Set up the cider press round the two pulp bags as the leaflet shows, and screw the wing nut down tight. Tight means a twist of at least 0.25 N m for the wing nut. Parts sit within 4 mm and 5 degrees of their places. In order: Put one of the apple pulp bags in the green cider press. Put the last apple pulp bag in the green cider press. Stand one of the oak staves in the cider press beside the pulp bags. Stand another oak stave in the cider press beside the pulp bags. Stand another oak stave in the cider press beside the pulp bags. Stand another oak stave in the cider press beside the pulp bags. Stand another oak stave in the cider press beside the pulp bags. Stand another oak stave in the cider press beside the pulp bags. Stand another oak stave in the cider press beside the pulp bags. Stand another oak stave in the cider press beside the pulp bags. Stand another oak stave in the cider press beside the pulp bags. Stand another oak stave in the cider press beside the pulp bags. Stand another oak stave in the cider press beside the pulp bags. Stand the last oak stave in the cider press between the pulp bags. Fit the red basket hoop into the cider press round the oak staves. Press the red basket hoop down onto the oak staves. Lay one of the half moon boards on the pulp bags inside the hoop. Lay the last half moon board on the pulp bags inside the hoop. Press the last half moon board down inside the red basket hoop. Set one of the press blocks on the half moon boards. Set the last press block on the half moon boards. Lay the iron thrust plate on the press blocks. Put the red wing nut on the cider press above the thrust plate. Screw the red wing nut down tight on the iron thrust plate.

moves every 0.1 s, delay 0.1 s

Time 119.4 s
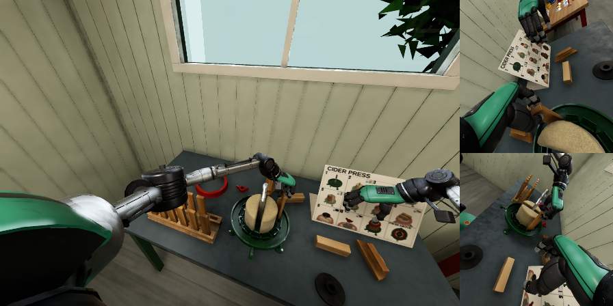C536 R617625328500600500415500552066t515506624i521587626m504587626r487587622l473589609e605570244 L558636357502600499401502484011t515466625i523441625m506440625r490457556l478458551e462573315

Lt500501500i500497500m500498500
Lt500502500i500497500m500497500
Lt500508500i500492500m500492500r500502503l500501503
Lt500511500i500490500m500490500r500503504
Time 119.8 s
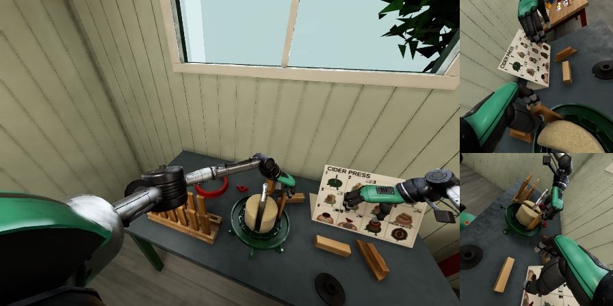C536 R617625328500600500415500552066t515506624i521587626m504587626r487587622l473589609e605570244 L558636357502600499401501484016t515468625i523437625m506437625r490457556l478458551e462573315

Lr500502507l501502506
Ll501501503
Lr500500504l500500503
Lm501499500l500500502
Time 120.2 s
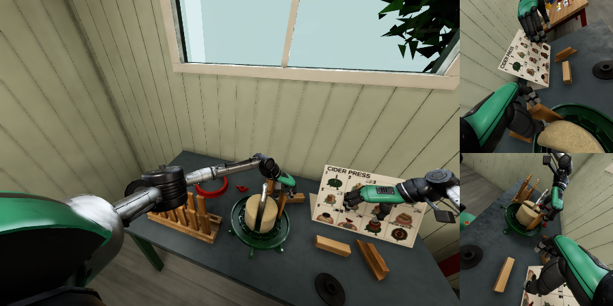C536 R617625328500600500415500552066t515506624i521587626m504587626r487587622l473589609e605570244 L558636357502600499401502484035t514478624i523428625m506428625r490460563l478460556e462573315

L500496500r500500502
L500489500
L500482500l500500501
L500477501r500500501
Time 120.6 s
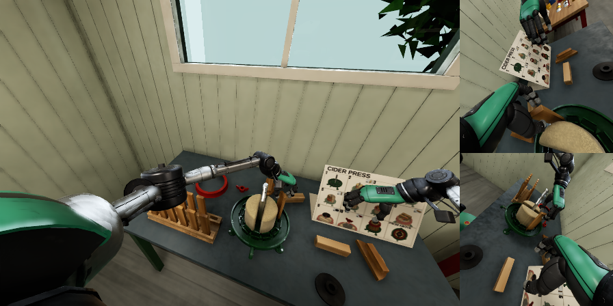C536 R617625328500600500415500552066t515506624i521587626m504587626r487587622l473589609e605570244 L558633357502600499401502484036t514479624i523428625m507427625r490460565l478460558e461572315

L500480501
Ll501501501
L500498501
hold
